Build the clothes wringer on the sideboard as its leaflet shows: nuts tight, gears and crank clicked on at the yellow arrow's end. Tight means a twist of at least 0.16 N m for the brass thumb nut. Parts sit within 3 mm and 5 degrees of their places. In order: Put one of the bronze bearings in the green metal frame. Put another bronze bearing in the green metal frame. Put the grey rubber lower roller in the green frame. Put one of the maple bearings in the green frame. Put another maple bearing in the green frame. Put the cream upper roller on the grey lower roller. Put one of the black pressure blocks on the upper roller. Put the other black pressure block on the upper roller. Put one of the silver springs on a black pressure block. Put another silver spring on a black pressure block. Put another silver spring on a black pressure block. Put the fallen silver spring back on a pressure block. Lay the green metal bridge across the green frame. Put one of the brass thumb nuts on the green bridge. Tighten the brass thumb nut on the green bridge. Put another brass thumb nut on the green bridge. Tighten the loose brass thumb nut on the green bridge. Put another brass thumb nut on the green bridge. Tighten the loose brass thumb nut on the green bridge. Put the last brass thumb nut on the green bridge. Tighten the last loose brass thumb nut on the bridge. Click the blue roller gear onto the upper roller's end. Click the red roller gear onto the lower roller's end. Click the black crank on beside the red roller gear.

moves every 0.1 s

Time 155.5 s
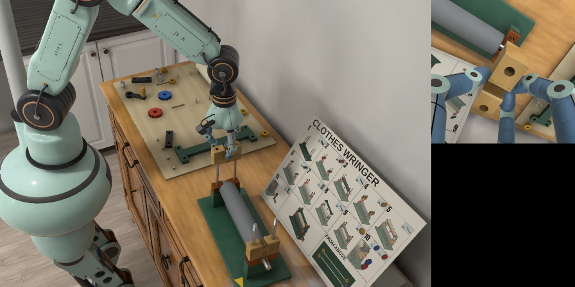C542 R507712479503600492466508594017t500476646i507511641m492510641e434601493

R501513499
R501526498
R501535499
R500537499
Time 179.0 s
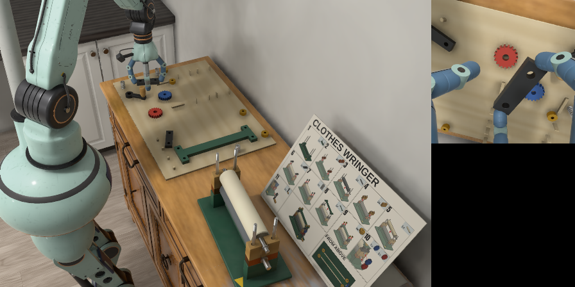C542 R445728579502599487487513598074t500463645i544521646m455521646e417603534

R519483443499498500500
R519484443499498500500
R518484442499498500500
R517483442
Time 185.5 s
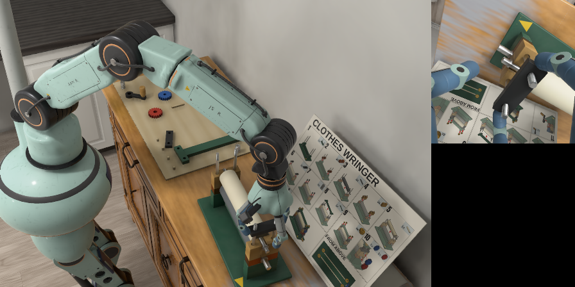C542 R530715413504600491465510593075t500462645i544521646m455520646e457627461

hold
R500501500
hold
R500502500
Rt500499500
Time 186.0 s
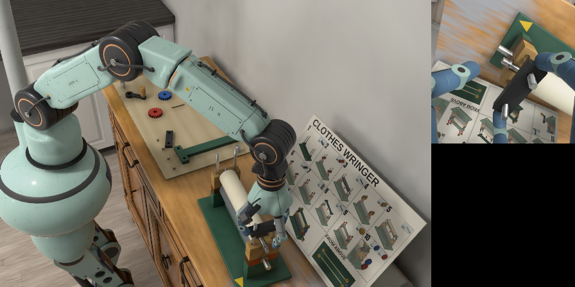C542 R530715413504600491465510593074t500463645i544521646m455520646e457627461

hold
Ri489498499m513498499
Ri488498499
R500502500
R500509500498500499500t500501500
R500517500496500499500
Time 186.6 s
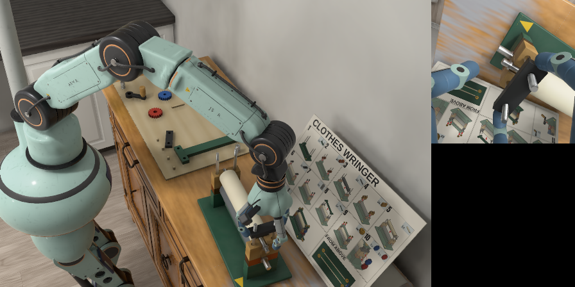C542 R530717413504599490465511593075t500462645i544521646m455521646e457627462

R500520500497500499500
R500519500
R500515500
R500512500501500500500
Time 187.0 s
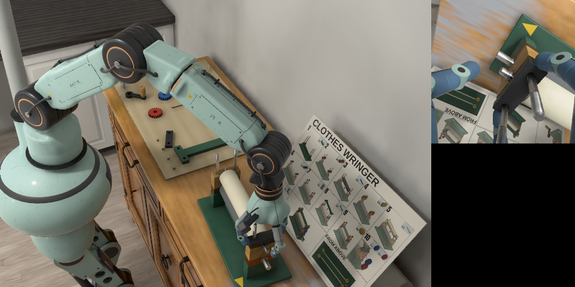C542 R530725413505599487466514593074t500463645i544521646m455521646e459628462

R500507500t500499500
hold
hold
hold
Rt500498501i490498500m510498500
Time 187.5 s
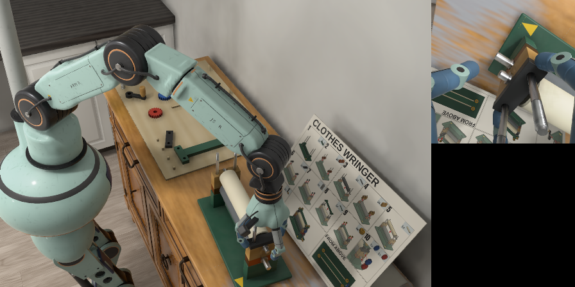C542 R531727413505599488466513593075t500462645i544521646m455521646e459629461

R500501500t500489502i498503501m502502501
Rt500479502i507508501m493508501
Rt500478500i511510500m491509500
Ri511510499m490510499
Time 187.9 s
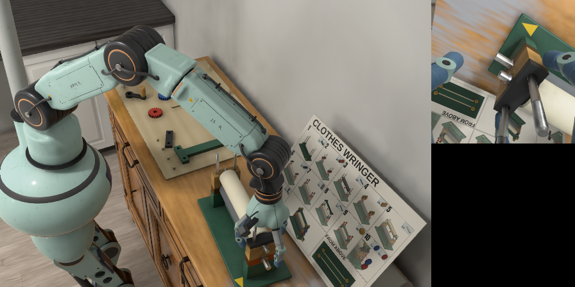C542 R531727413505599488466513593102t500441647i551528647m448528647e459629461

Ri506505499m495505499
hold
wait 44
R500499500
R500498499
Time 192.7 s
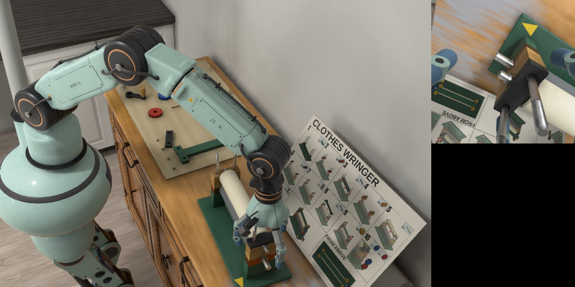C542 R531727413505599488466513593110t500438646i555532646m445531646e459629461

hold
R500500500
hold
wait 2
R500486500
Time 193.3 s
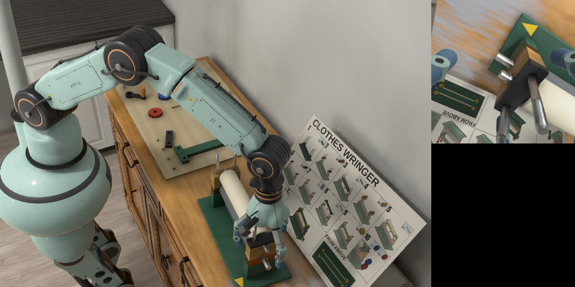C542 R530726413505599488466513593110t500438646i555532646m445531646e459629461

R499473501
R493472505500502500500
R485480510501505500500
R474492520502511500500
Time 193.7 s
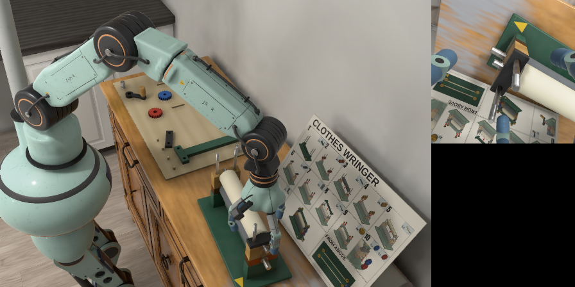C542 R526716417505599489471512595110t500438646i555532646m445531646e454623464

R462500528502515501500
R454503533502517501500
R450503535502519500500
R449504535502519501500
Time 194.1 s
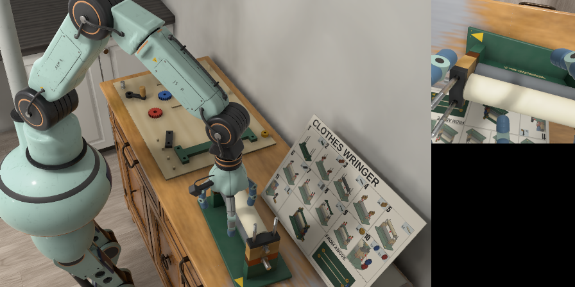C542 R506717431503599490497510599111t500438646i555532646m445531646e443609473

R451505534502519501500
R451505534501519501500
R450504535501519502500
R451505537502519502500
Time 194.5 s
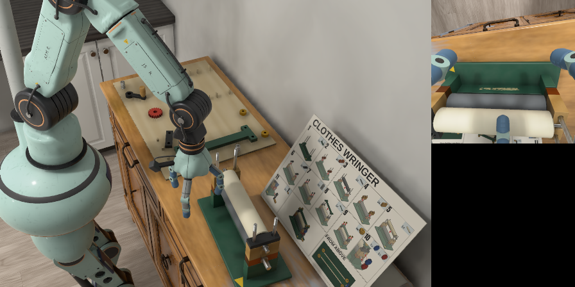C542 R484719447499600491526509596111t500438646i555532646m445531646e429600482

R453507538502519501500
R456508540501520501500
R459508544501521502500
R465510549501521502500
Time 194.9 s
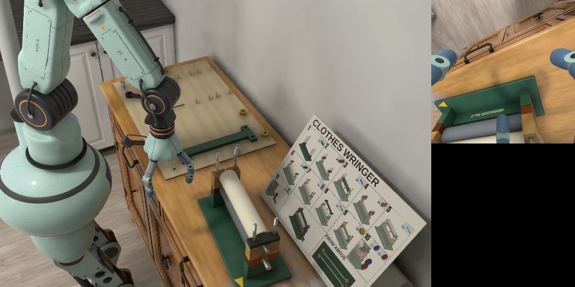C542 R465723465496600493554508584111t500438646i555532646m445531646e417594490

R473512552501521502500
R481513555501521502500
R488514557501521501500i499499500m501500500
R492516559501521501500
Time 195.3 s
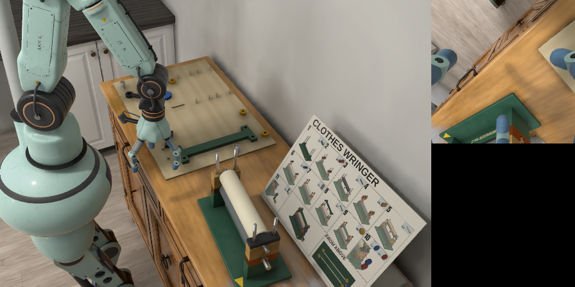C542 R457729489493600494577509563110t500438646i555532646m445531646e414593496

R495515558501520501500
R497515557501519502500
R498516559501519502500
R499516560501519501500
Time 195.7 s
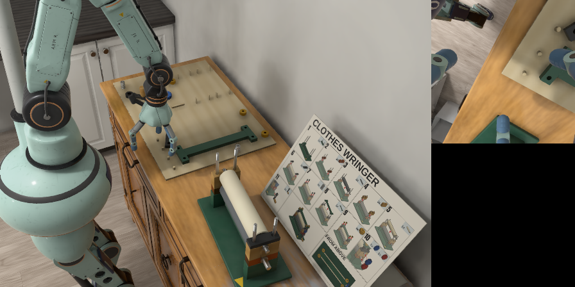C542 R456736514489599496592512538109t500438646i554531646m446532646e422596504

R500515562501519501500
R499516563501520502500
R499517559501519502500
R500520549501515501500
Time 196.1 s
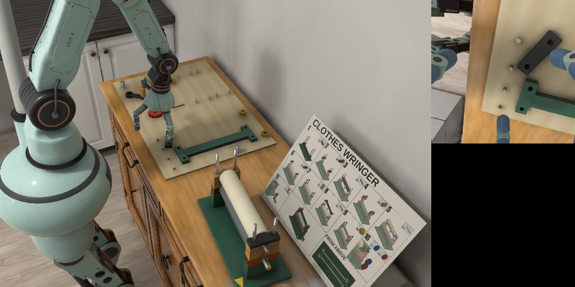C542 R455743540486599498599514510109t500438646i554531646m446532646e430602518

R500521535501511501500
R500520519501506501500
R501516507501502500500
R501509502
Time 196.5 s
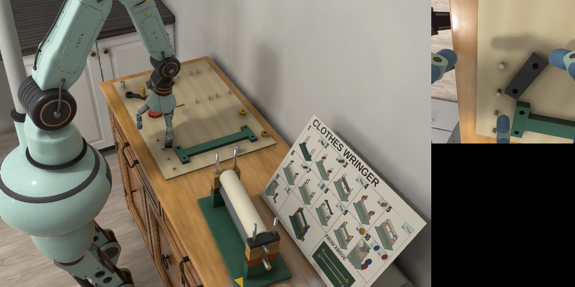C542 R455750546486599499599514502109t500438646i554531646m446532646e436608526

hold
hold
hold
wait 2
R502507499500501500500
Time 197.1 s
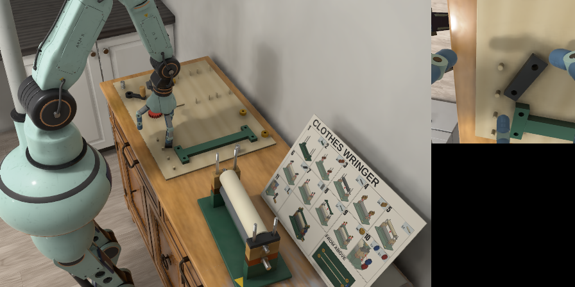C542 R455750547486599500599514503109t500438646i554531646m446532646e437608526

R503515499
R502517499500501500500
R501516500
R500513500
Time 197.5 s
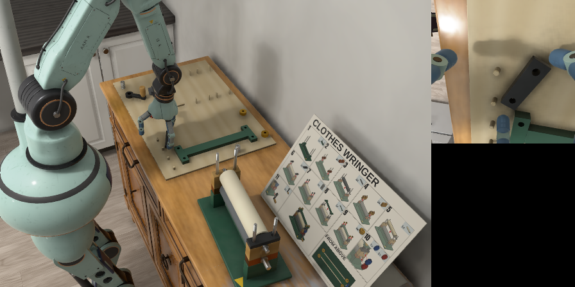C542 R456757546486599500599514501109t500438646i554531646m446532646e442613529

R500509500t500506500i494497500m506496500
Rt500512500i489494500m511493500
R500501500i489494500m511493500
Rt500507500i489494500m511494500
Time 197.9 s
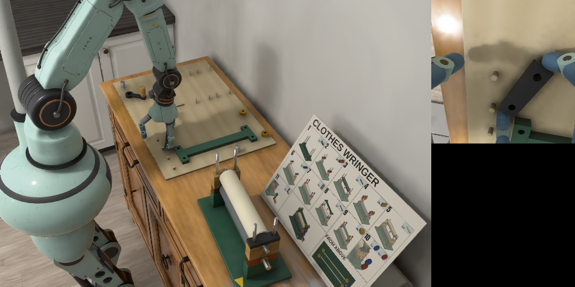C542 R456760546486599500599514501090t500447646i546527646m454526646e443615530

Rt500504500i499500500m501500500
Rt500504500i500501500
Rt500505500i500501500
Rt500504500
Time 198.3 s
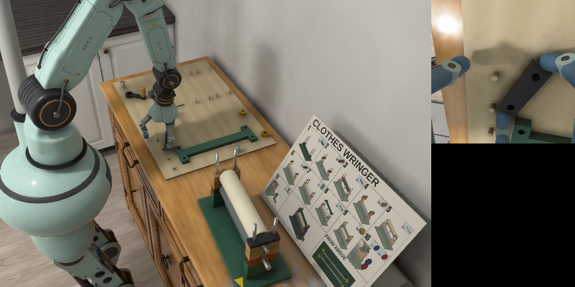C542 R456760546486599500599514501086t500453646i546526646m454526646e443615530

Rt500501500
Rt500502500i494497500m506497500
Rt500506500i489495500m511494500
Rt500509499i486492499m514492499
Rt500507499
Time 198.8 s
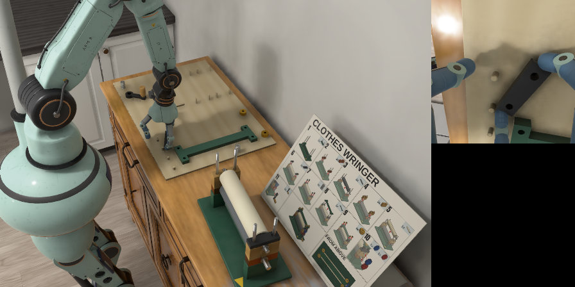C542 R456760546486599500599514501078t500459646i545523647m456522646e443615530

hold
hold
hold
R500492499
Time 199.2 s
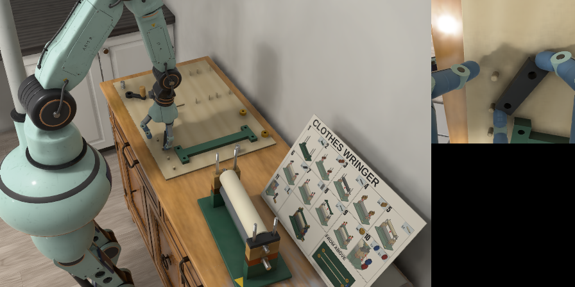C542 R456760546486599500599514501075t500463645i545521647m456521646e443615530

R502484497500501500500
R509475486500507499500
R519470474499514499500
R526465465499519499500
